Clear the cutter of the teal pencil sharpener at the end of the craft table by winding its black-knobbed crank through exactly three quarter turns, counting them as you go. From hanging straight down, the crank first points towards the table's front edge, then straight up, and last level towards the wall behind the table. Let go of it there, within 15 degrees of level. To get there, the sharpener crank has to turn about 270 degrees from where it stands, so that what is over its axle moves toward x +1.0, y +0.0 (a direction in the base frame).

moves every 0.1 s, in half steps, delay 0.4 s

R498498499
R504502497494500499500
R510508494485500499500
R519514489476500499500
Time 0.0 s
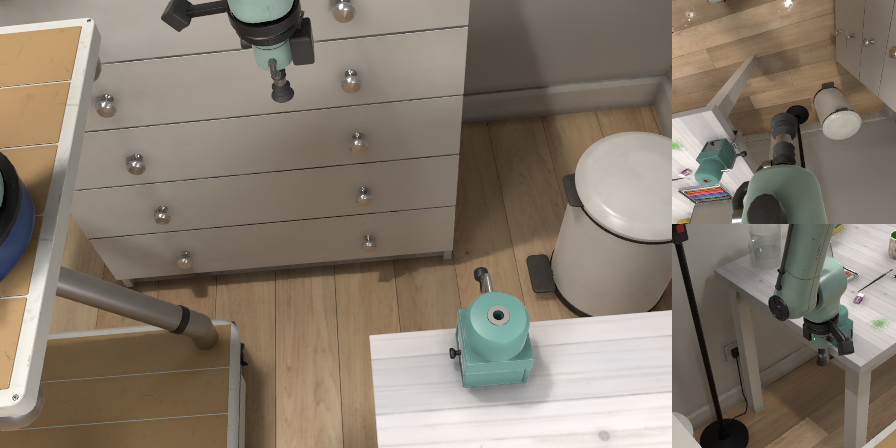C557 R475653390500600500495500600040e437519396

R528518485470500498500
R533522483463500498500
R538528481463500498500
R539530479464500496500
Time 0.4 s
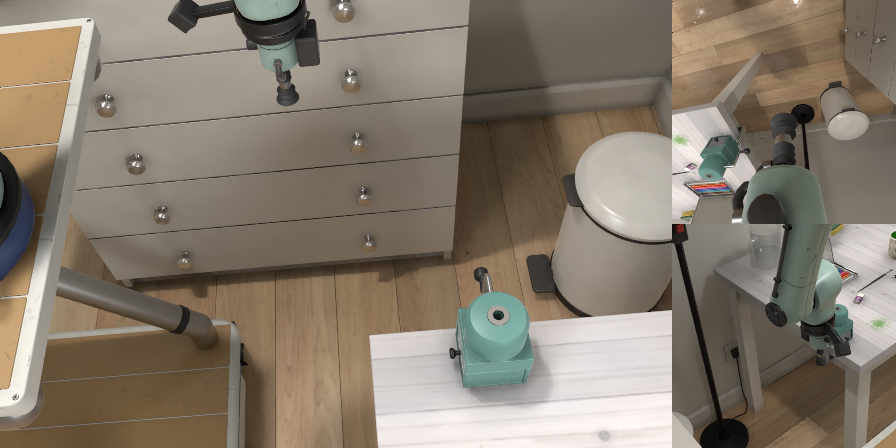C557 R477654389500600492495508600040e436521401

R538530476463500498500
R538528476463500498500
R540530477463498498500
R542530478463498498500
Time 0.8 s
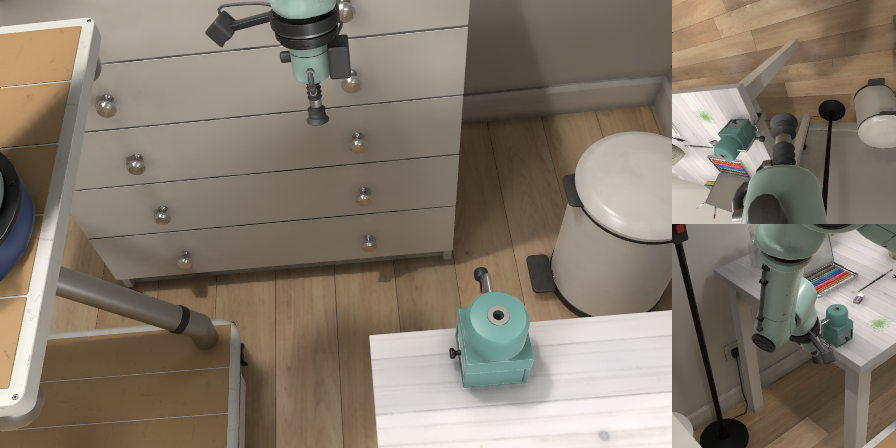C557 R486660385501594466496534594040e433536419

R541528476463500498500
R540528477463500498500
R540528477463500498500
R541526476463500498500
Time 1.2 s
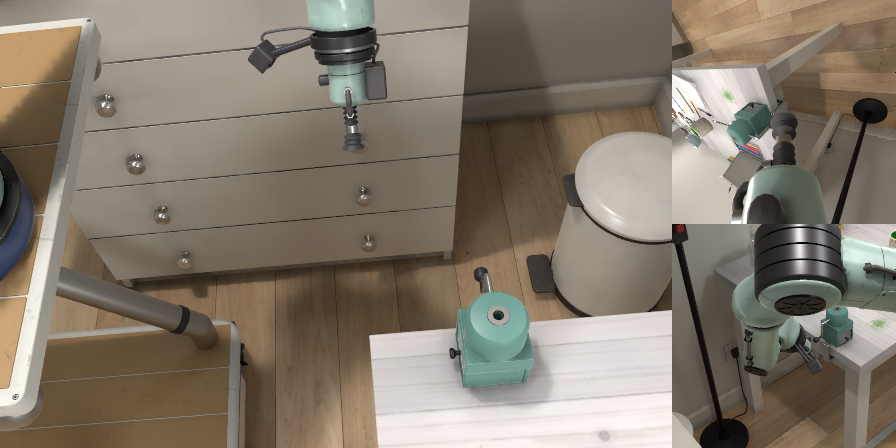C557 R495667380502581441496559581040e432558434

R541526476465498498500
R539528475465498498500
R539528475463500498500
R541528476463500498500
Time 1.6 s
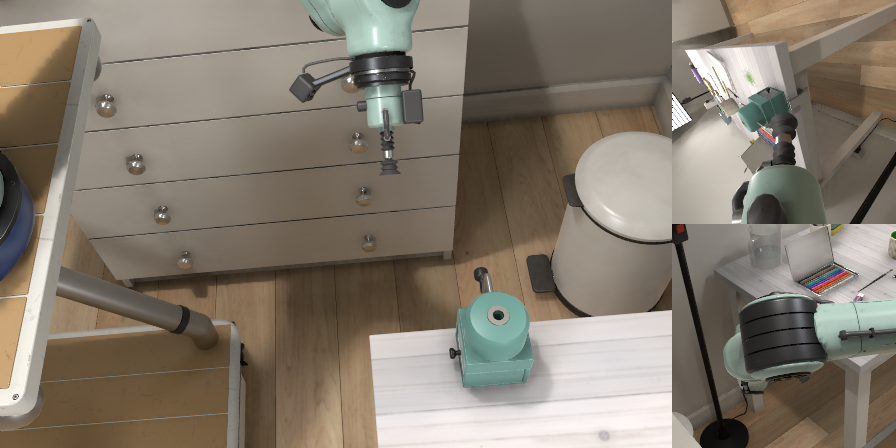C557 R506674375503558419497581558040e434589442

R541530476463498498500
R538528476463498498500
R535524479465500498500e519596465
R527518482468500498500
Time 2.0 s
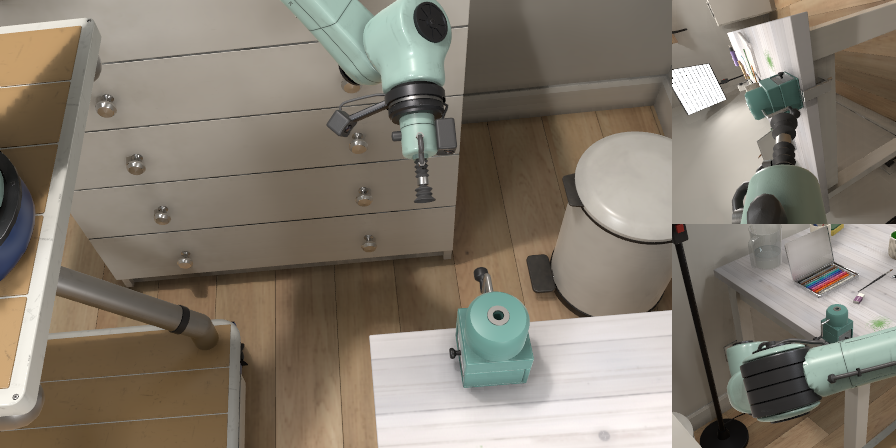C557 R514680370504537407498593537040e437606441

R518514486474500498500e517554470
R511508492483500498500e516524481
R504502495
hold
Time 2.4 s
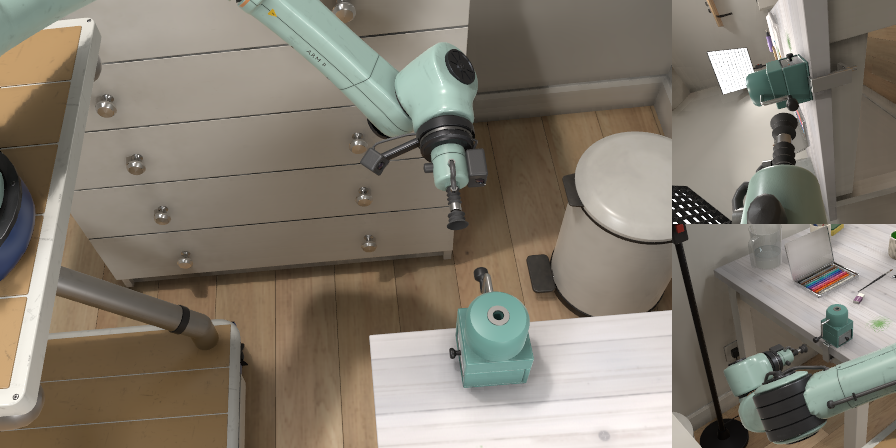C557 R522686366504511401499599510040e443628434

hold
hold
hold
hold
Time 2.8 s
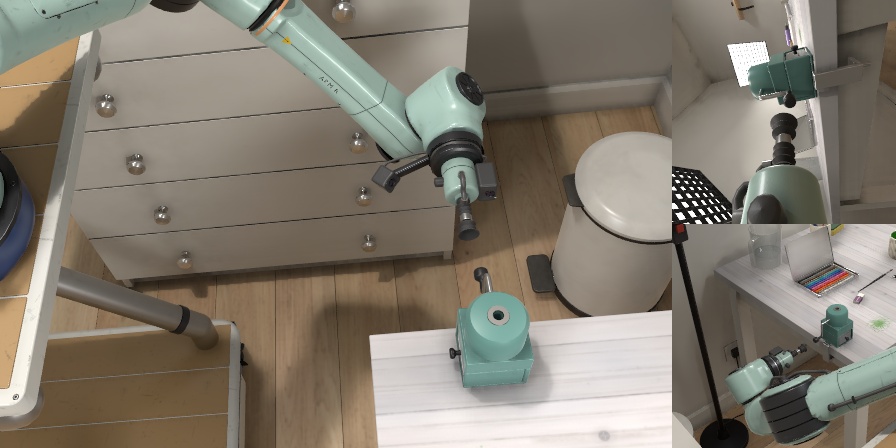C557 R525688364504500400500600500040e446635430

R496496498
hold
R498496499
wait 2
R506504474
R512508453e524504483
R509506449e529492485
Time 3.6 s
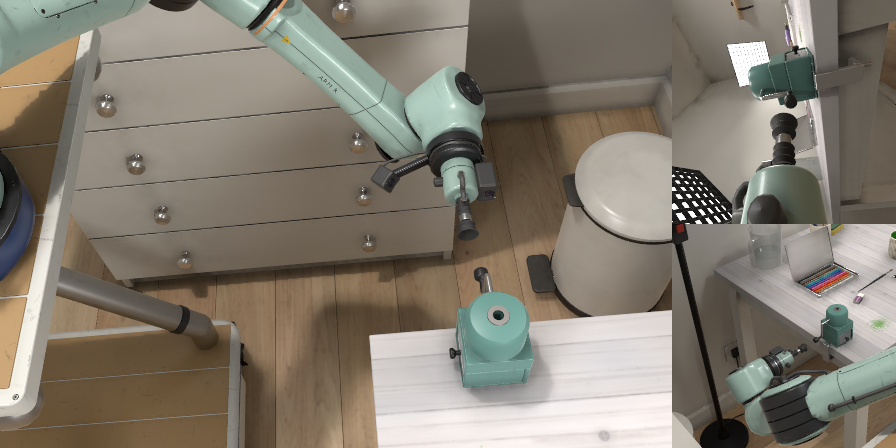C557 R525688364505500400500600500040e446635430

R502500459e520492492
R502498470
R499496479
R493496488
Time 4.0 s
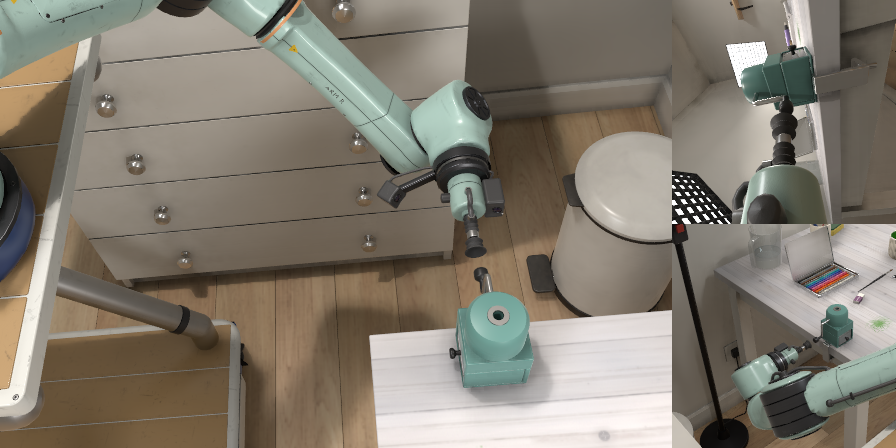C557 R527689356504500400500600500040e450635427

R487496496
R479494498
R471492499
R469486500
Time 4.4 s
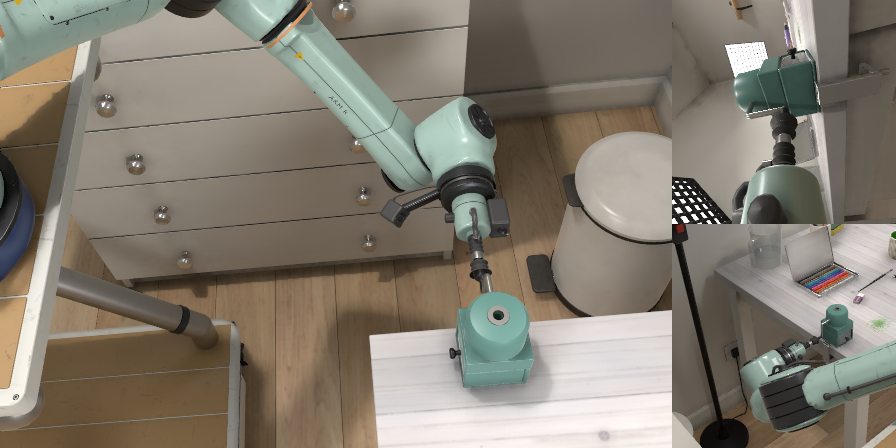C557 R527689352504500400500600500040e451635426

R470478498
R474474498
R479470498
R485464499
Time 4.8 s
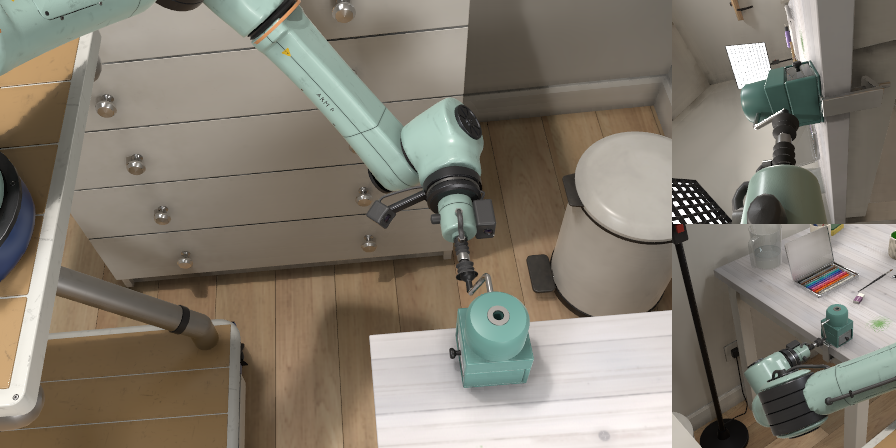C557 R521687351505500400500600500040e447634430

R489460499
R496460498
R504460500
R512462499
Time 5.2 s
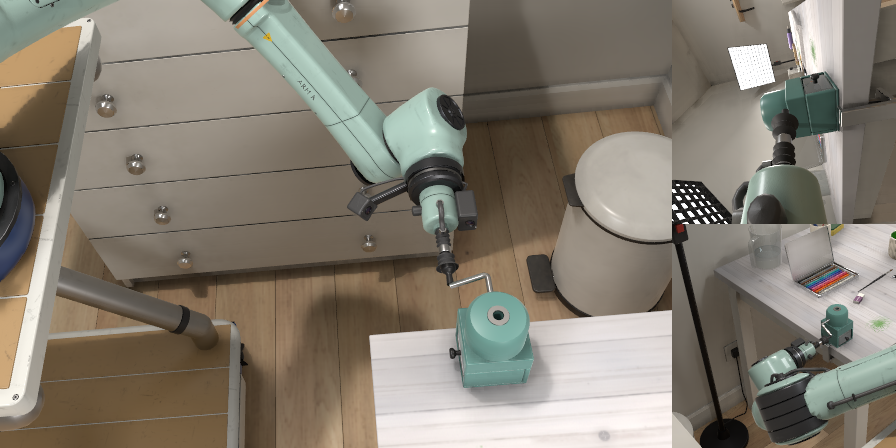C557 R517682351505500400500600500040e444631433

R518466500
R522472500
R526476502
R531484500
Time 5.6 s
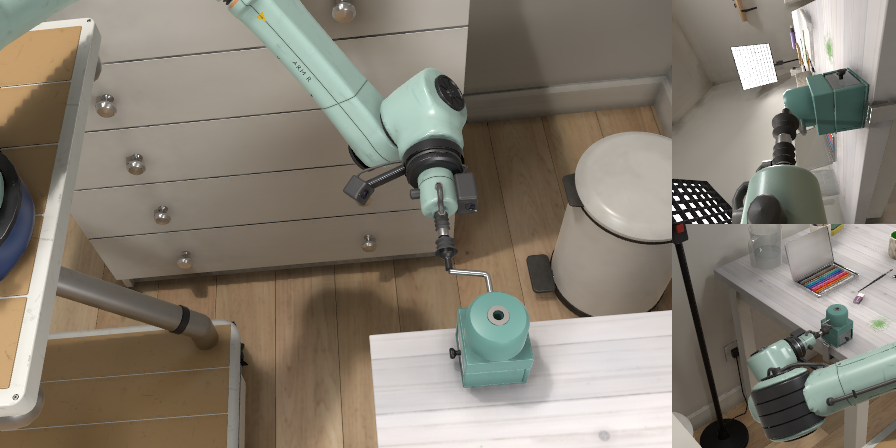C557 R517674351505500400500600500040e442625435

R536490500
R536496500
R536502500
R533510501
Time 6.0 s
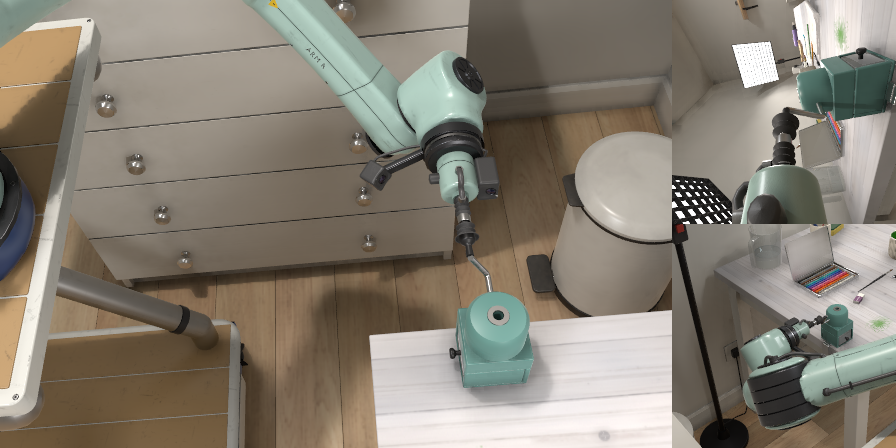C557 R524668351504500400500600500040e447621434

R529516501
R522522500
R518526500
R512526499
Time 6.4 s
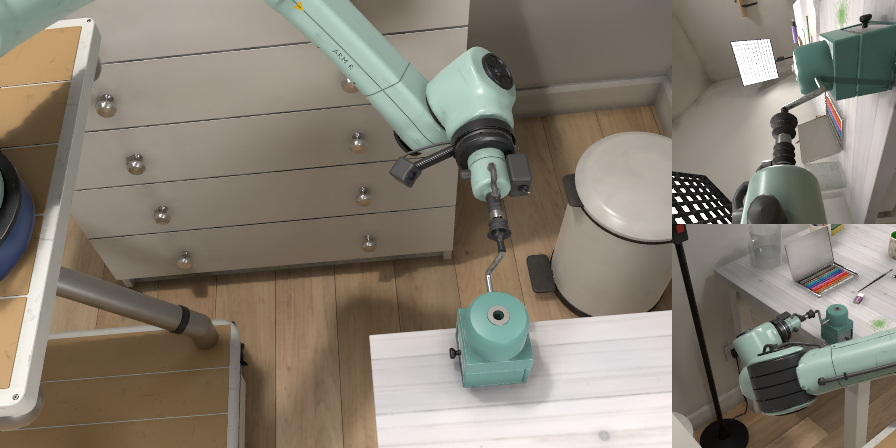C557 R531669352504500400500600500040e452622431

R507524499
R503520499
R500516500
hold
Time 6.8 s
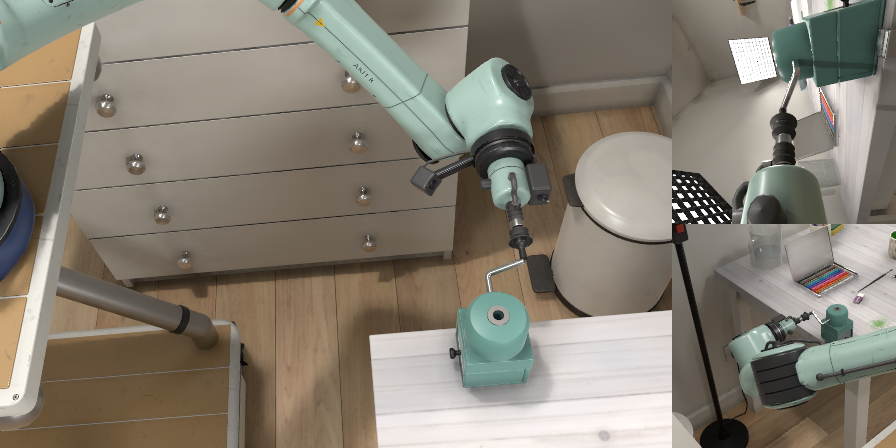C557 R537674352504500400500600500040e457625426

hold
R498498499
hold
R498498504
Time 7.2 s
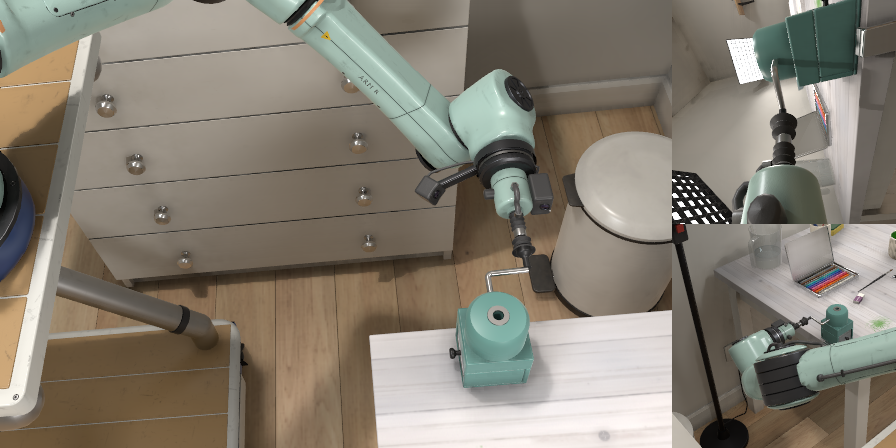C557 R537679352504500400500600500040e458629424

R497498516
R498496532
R492492552
R486486564
R476474562e468482529
R469464554
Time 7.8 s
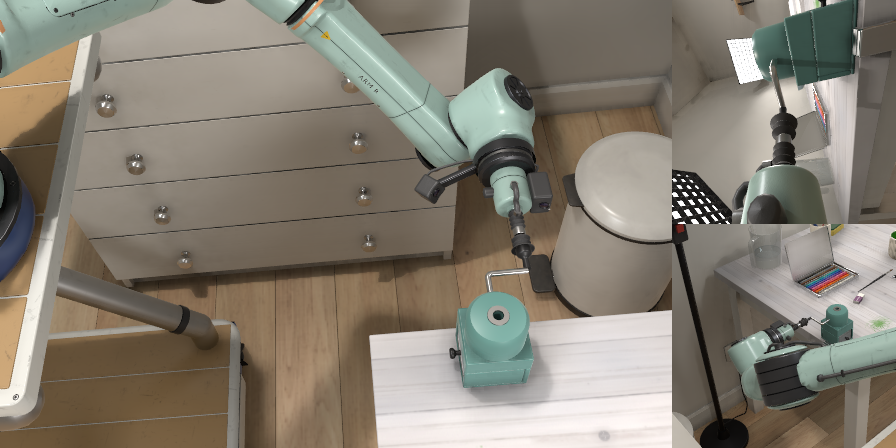C557 R537679354505500400500600500040e458629424

R470462539500500500500
R477470524
R486482511
hold
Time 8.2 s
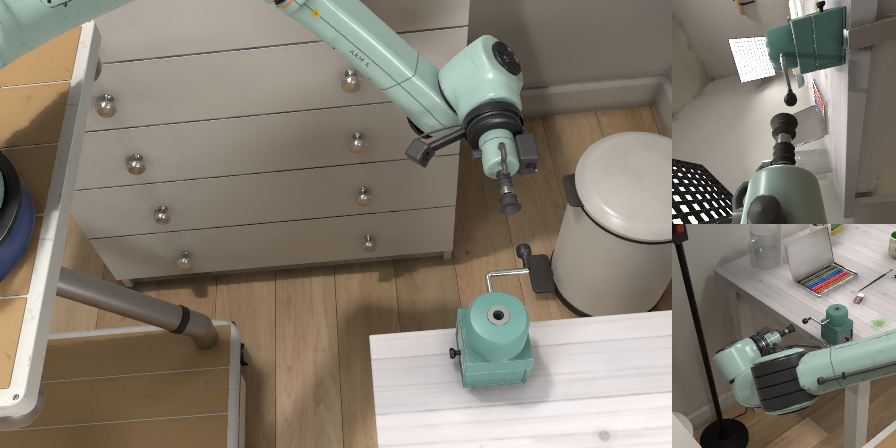C557 R534676367505500400500600500040e453626429

hold
hold
hold
R498498499
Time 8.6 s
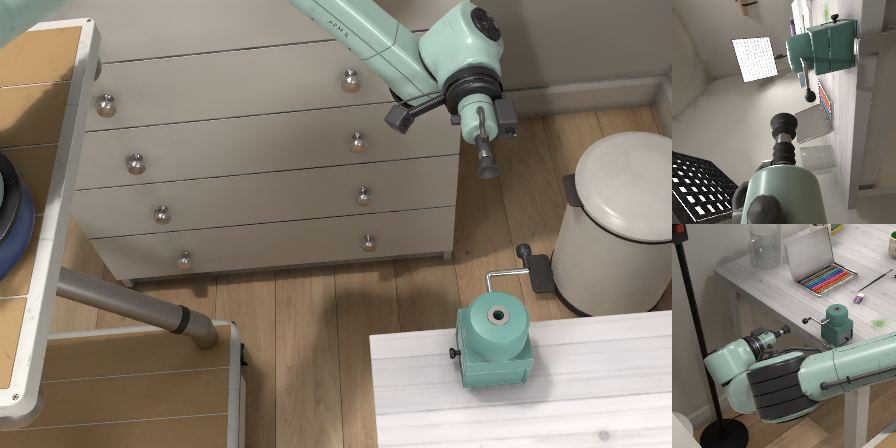C557 R530670373505500400500600500040e447620434

hold
hold
hold
hold
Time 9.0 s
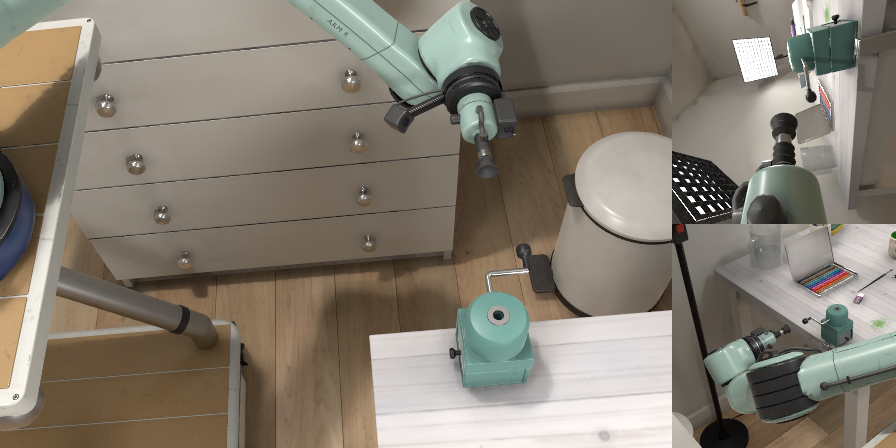C557 R530670373505500400500600500040e447620434

hold
hold
hold
hold
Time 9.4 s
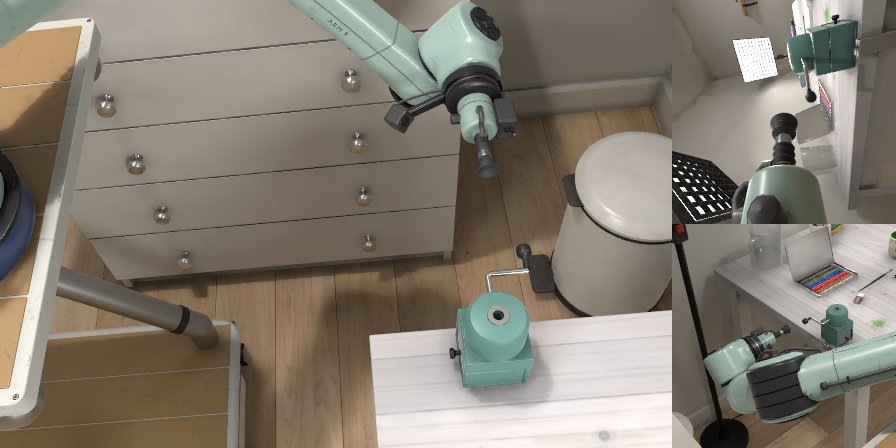C557 R530670373505500400500600500040e448620434

done
